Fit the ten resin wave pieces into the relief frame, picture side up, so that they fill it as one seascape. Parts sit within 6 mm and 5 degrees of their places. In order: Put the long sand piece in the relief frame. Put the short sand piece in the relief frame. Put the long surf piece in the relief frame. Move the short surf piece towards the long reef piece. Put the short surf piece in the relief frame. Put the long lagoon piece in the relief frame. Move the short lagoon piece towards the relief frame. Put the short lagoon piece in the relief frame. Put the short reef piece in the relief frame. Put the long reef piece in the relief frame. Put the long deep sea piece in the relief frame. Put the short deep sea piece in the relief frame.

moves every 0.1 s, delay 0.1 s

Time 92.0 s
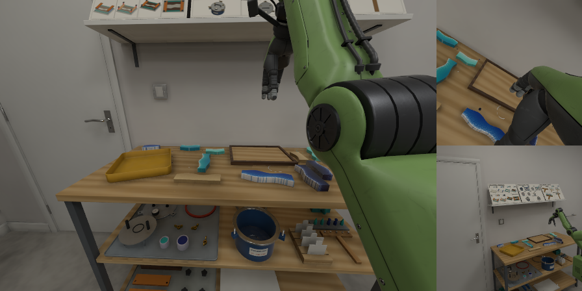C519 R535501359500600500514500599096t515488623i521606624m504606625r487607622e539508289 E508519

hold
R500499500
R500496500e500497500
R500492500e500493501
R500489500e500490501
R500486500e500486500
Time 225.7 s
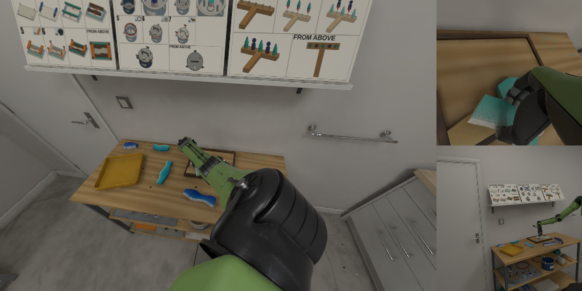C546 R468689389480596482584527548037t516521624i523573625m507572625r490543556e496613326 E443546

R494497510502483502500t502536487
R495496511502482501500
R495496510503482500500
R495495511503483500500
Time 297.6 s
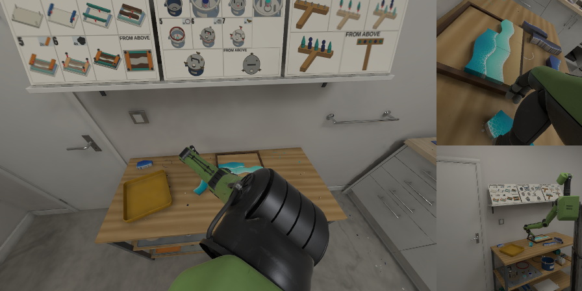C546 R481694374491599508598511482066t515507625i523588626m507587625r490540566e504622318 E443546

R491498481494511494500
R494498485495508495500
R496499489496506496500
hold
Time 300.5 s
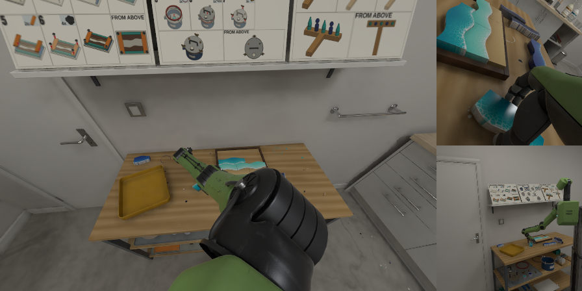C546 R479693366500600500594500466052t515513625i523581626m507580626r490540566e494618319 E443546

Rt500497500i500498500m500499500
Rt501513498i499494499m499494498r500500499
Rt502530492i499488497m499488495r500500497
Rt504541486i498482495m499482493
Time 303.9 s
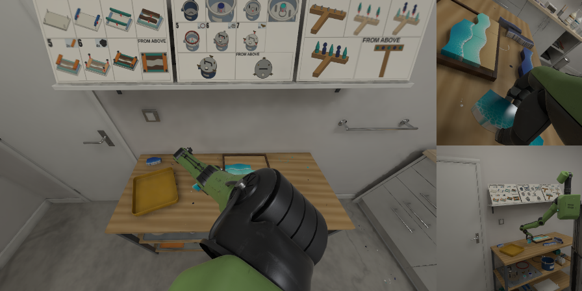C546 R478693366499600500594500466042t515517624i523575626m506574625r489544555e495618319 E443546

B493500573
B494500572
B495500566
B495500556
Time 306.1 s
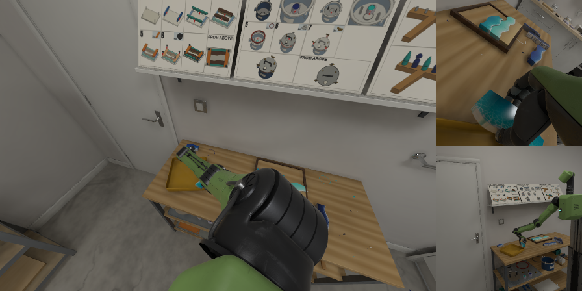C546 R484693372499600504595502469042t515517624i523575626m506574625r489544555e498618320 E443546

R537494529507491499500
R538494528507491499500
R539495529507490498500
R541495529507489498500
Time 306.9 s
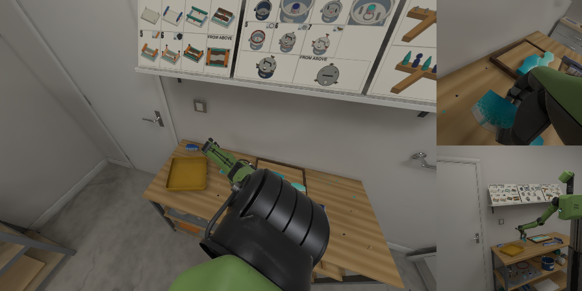C546 R517689396501598522600500497042t514517624i523575626m506574625r489544555e524618324 E443546

R546495520506484494500
R545496518505484494500
R543496515504484493500
R541497512502484493500
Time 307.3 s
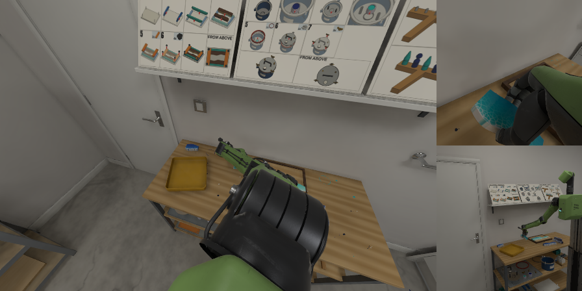C546 R535688405503596529598491519042t514517624i523575626m506574625r489544555e539615323 E443546

R539497509502484493500
R538498506501483493500
R537498503500483493500
R536500501499483494500
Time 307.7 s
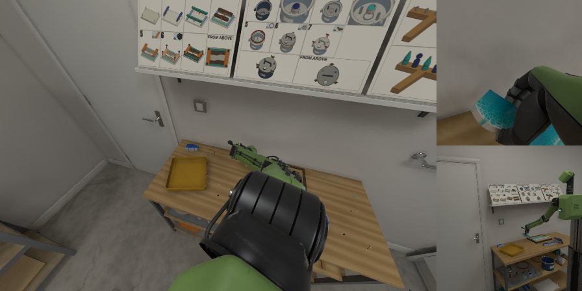C546 R551687409505594532589481541042t514517624i523575626m506574625r489544555e552611322 E443546

R535501500499483495500
R534501498498484495500
R534501495497484495500
R534502492496484495500
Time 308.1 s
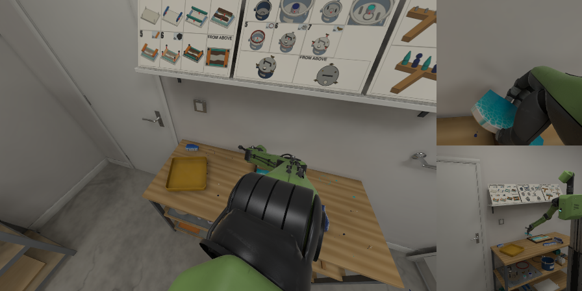C546 R565687409505595532575476561042t514517624i523575626m506574625r489544555e562605320 E443546

R536502490495483496500
R535502488494484497500
R535501487494485498500
R534499485493486498500
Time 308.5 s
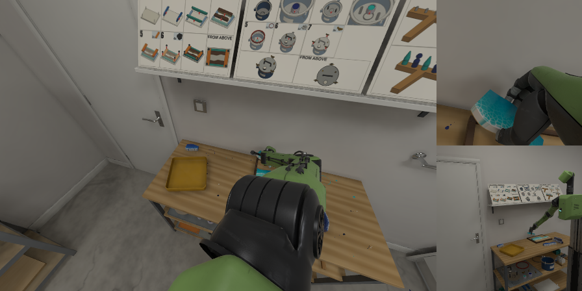C546 R579689405503596526557477579042t514517624i523575626m506574625r489544555e571599318 E443546

R534496484493486499500
R532494482492487499500
R530492481492488500500
R529491480492489500500
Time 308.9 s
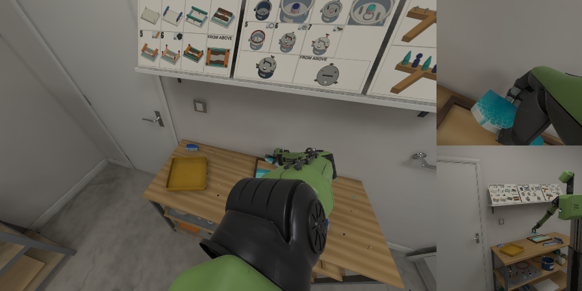C546 R593688398501599517540484590042t514517624i523575626m506574625r489544555e577592316 E443546

R529491479491489500500
R529488479491490501500
R528485478490490501500
R527483477490491502500
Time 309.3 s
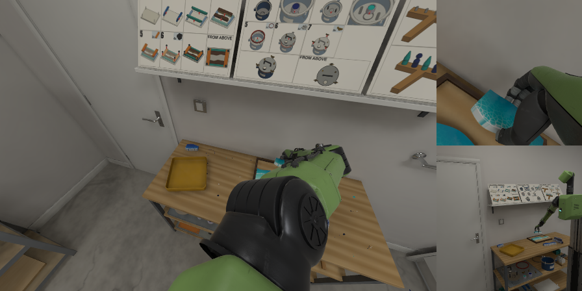C546 R605684389498600504525496597042t514517624i523575626m506574625r489544555e581586315 E443546

R527482475490491502500
R525482475491493502500
R522484477492494501500
R516487482494496501500
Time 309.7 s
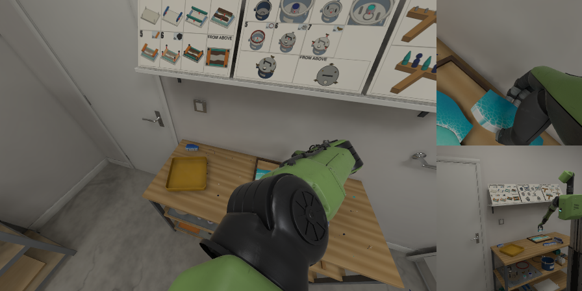C546 R616677379496599490513510599042t514518624i523575626m506574625r489544555e584581314 E443546

R511490487495497501500
R505494493
hold
hold
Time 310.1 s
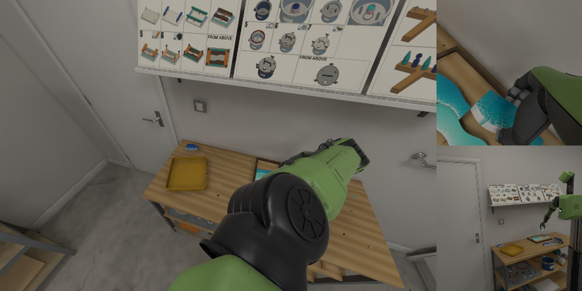C546 R621673373495598483508517598042t514518624i523575626m506574625r489544555e585579314 E443546

hold
R500503500e500503501
R500511500e500511500
R500519500e500519500
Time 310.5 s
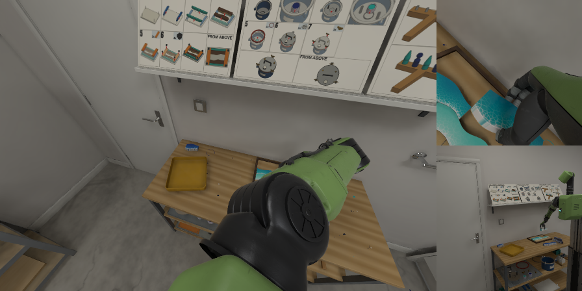C546 R621673373495598483508517598042t514518624i523575626m506574625r489544555e585578314 E443546

R500525500e500524499
R500530501e500527498
R500528500e500526499
R500525501e500524500
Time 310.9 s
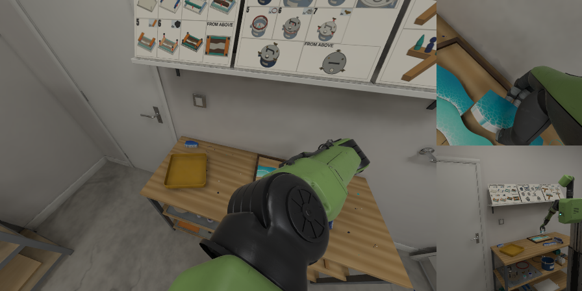C546 R620675372495599484509516598042t514518624i523575626m506574625r489544555e585578313 E443546

R501523501e500523500
R500524501e500523500
R501522501e500522501
R501518501e500520502
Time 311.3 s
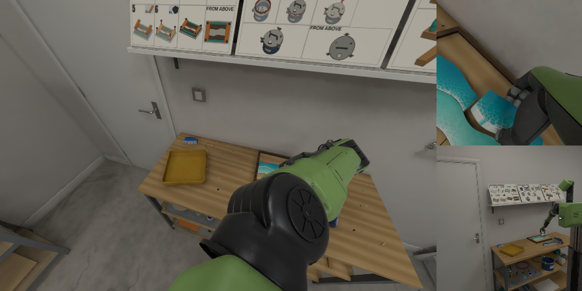C546 R620675373495599484509516598042t514518624i523575626m506574625r489544555e585578313 E443546

R501510501
hold
hold
hold
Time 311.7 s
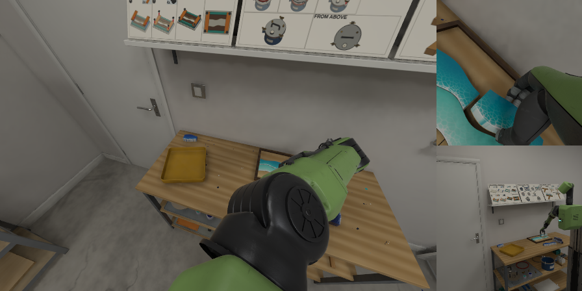C546 R621673373495598483508517598042t514518624i523575626m506574625r489544555e585579314 E443546

hold
hold
hold
R499500500500500499500
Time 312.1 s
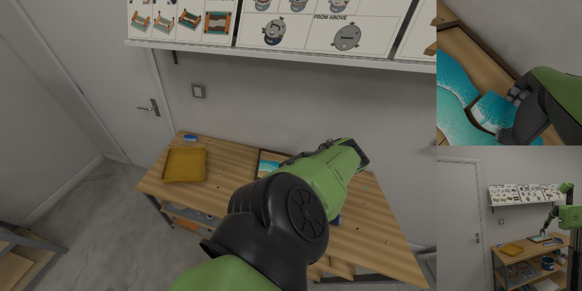C546 R621674373495598483508517598042t514518624i523575626m506574625r489544555e585579314 E443546

R498501500
R497501501500500499500
R498501501500501499500
R498501501
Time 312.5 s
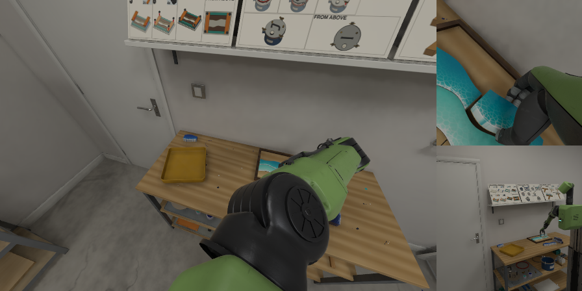C546 R620674373496599483509517598042t514518624i523575626m506574625r489544555e585579314 E443546

R498502500
R499503499501500500500
R500504499
R500505499501500499500
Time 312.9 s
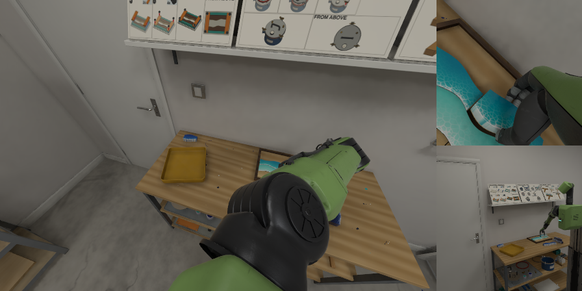C546 R619675373496599484510516598042t514518624i523575626m506574625r489544555e585579314 E443546

R499504499501500499500
hold
R499499500
R498498500
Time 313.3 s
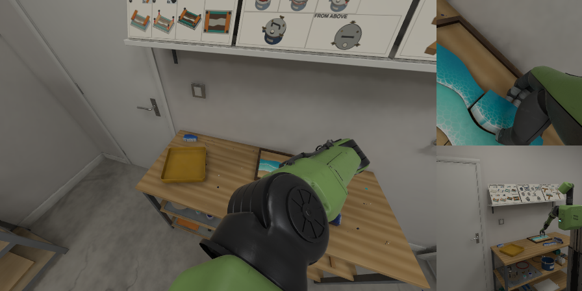C546 R619676373497599485510516598042t514518624i523575626m506574625r489544555e585580313 E443546

hold
hold
R499500500
R498500501t504534490m500483495
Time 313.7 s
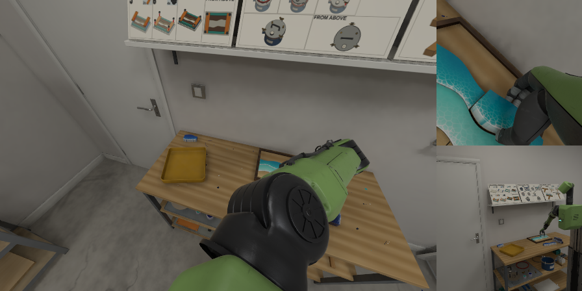C546 R619677373497599485510515598042t514518624i523575626m506574625r489544555e585580313 E443546

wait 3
Rt504533491
hold
Rm500484495
R500500500t503532491
R500501500
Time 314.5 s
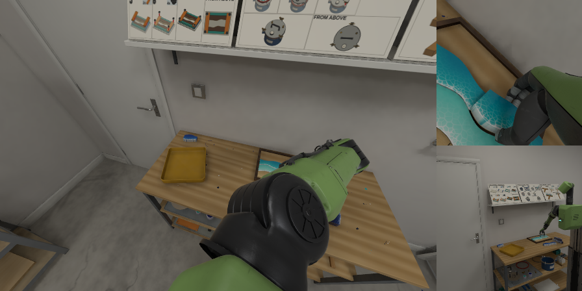C546 R618677373497599485510515598042t515517624i523575626m507574626r489544555e585580313 E443546

hold
R499501500
R499501500501500500500
hold
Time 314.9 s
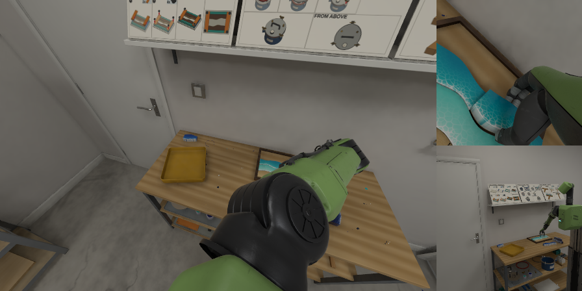C546 R618677373497599485510515598042t515517624i523575626m507574626r489544555e585580313 E443546

R498501500
R498501500501500499500
R499502500
R499499500500500500500
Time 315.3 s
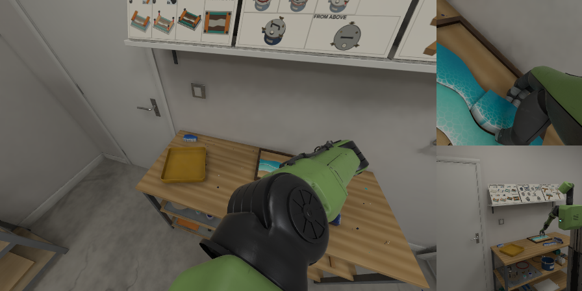C546 R618678374498599486510514599042t515517624i523574626m507574626r489544555e585581313 E443546

hold
R500500501t504533491
hold
hold
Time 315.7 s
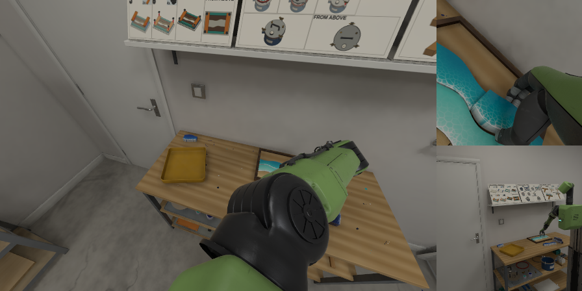C546 R618678373497599486510514599042t515517624i523574626m507574626r489544555e585581313 E443546

hold
R499500501t502522495i499489498m499489497
Rt500505500i500497500m500497500
Rt500499500i500501500m500501500
Rt500498500i500502500m501502500
Rt501498500i500504500m500504500
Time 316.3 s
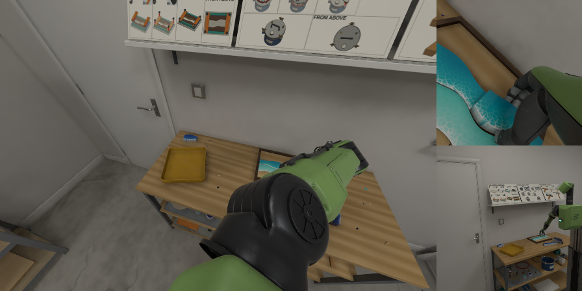C546 R618678374498599486510514599045t514515625i523575626m506575626r489544555e585581313 E443546

Rt501496500i500505500m500505500r500499501
Rt500498500i500502500m500503500r500498505
Rt500500499
Rt500502500r501499505
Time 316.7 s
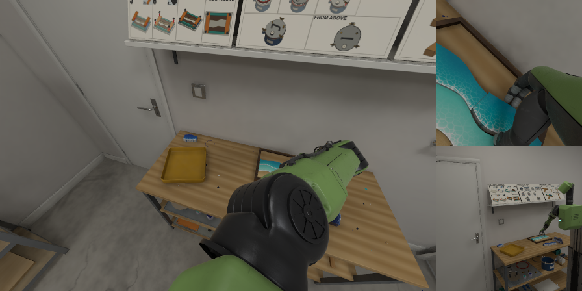C546 R618678374498599486510514599053t515512625i523580626m507580626r489542557e585581313 E443546

Rt500502500m499500499r501499505
Rr500499505
hold
hold
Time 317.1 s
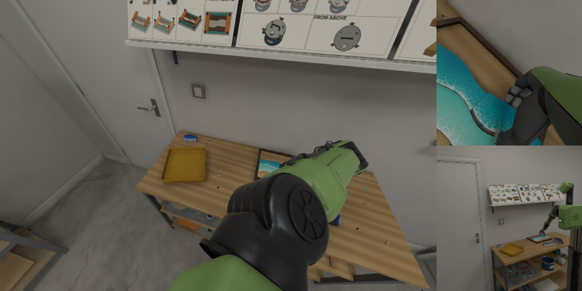C546 R618678374498599487510514599051t515514624i523579626m506580625r490541564e585581313 E443546

Rr500500501
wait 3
R499500499499500500500
R499499497498500500500
R499499497497500500500
R499499498
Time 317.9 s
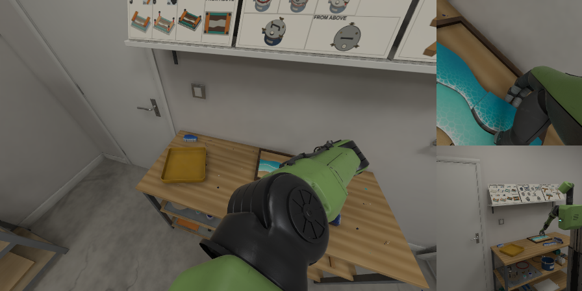C546 R618678373498599485510515598051t515514624i523579626m506580625r490540566e585580313 E443546

R499499498
R499499497499500501500
hold
R500500498499500500500
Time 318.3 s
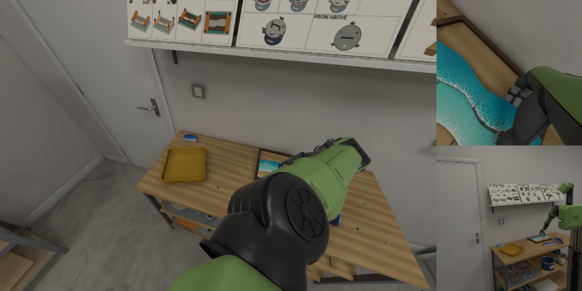C546 R618678372497599483510517598051t515514624i523580626m506580625r490540566e586579314 E443546

R500500498
R499500498499500500500
R499500498i501499499
hold
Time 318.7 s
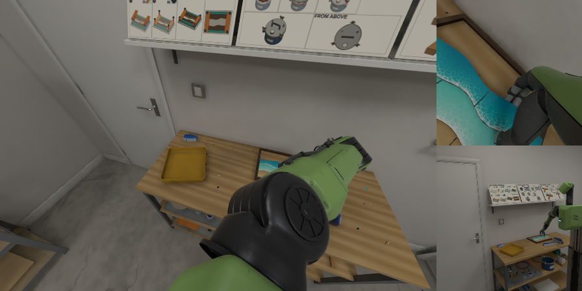C546 R618677371497598482510518598051t515514624i523580626m506580625r490540566e586578314 E443546

R500499500m501499500
R500498502501500500500
R500496503500500500500
R500494502499500500500i499499500
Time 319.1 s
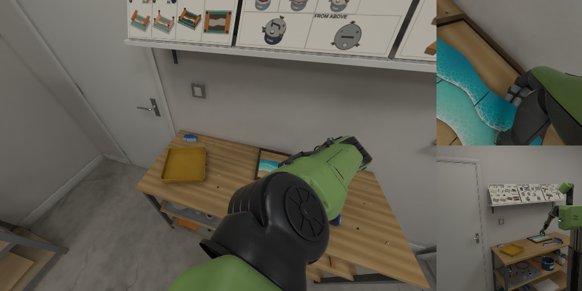C546 R618677372497598482510518598051t515514624i524579625m507580625r490540566e586578314 E443546

R500494501i499500501
R500496501499500500500
R500498500
hold
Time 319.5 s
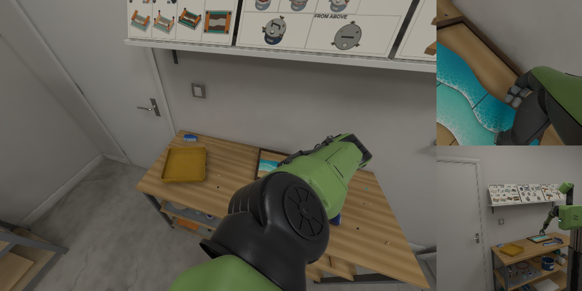C546 R618675372497598481510520598050t515514624i523579626m507579625r490540566e585576315 E443546

hold
hold
hold
R501499500
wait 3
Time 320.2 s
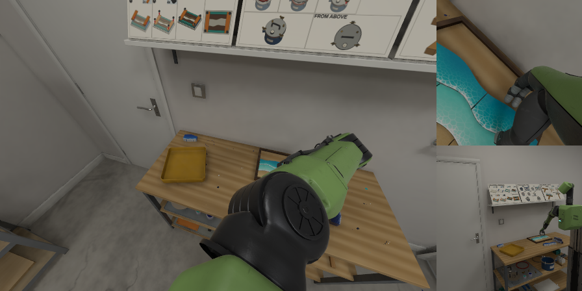C546 R618675372497598481510520598050t515514624i523579626m507579625r490540566e585576315 E443546

R500497499
R500491499e500491500
R500482500e500483500
R499476500e500477501
R499474499e500475501
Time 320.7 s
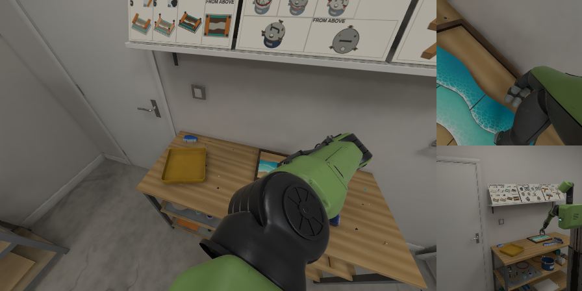C546 R618675372497598480510520598050t515514624i523579626m507579625r490540566e585576315 E443546

R499478499e500477499
R499485499e500485499
hold
hold
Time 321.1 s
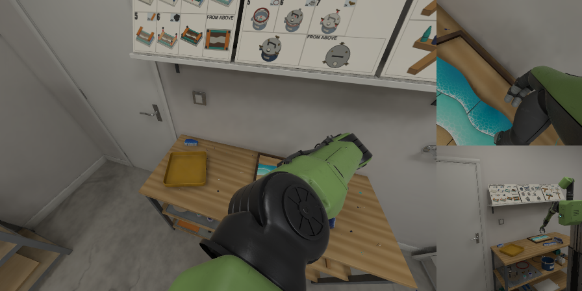C546 R618675372497598481510520598050t515514624i523579626m507579625r490540566e586576315 E443546

hold
hold
hold
B500500503
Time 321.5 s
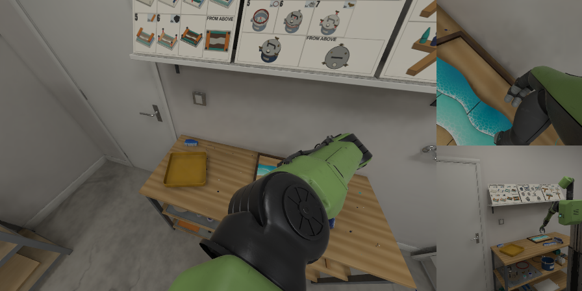C546 R618675372497598481510520598050t515514624i523579626m507579625r490540566e585576315 E443546

B500500514
B500500532
R498500501 B500500551
R497500502 B500500563
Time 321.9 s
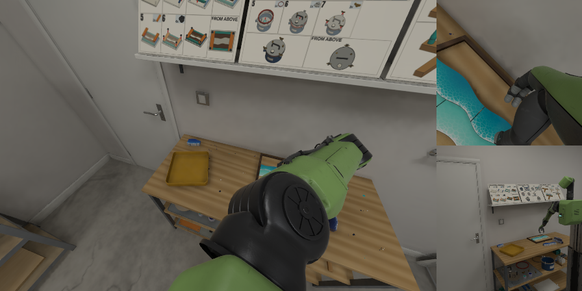C546 R618675372496598481510520598050t515514624i523579626m507579625r490540566e585576315 E443546

R497499502500499500500 B500500566
B500500563
B500500553
R501500498 B500500537
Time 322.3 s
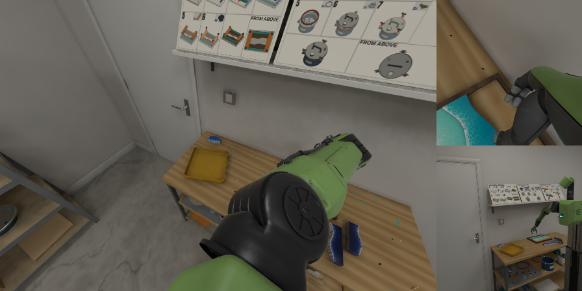C546 R618675373497598481509519598050t515514624i523579626m507579625r490540566e586576315 E443546

B500500517
R502500498 B507500504
R503500498500501500500 B521500499
R500500500 B537500499
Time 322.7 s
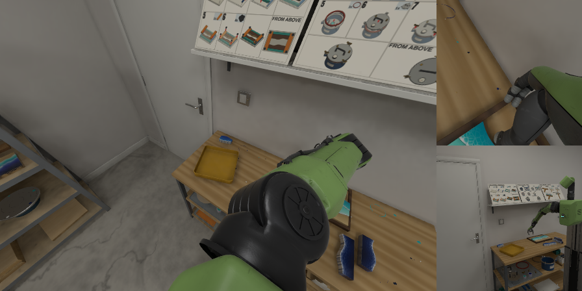C546 R618675372497598481509520598050t515514624i523579626m507579625r490540566e585576315 E443546

B550500499
B558500499
B561500499
B557500499
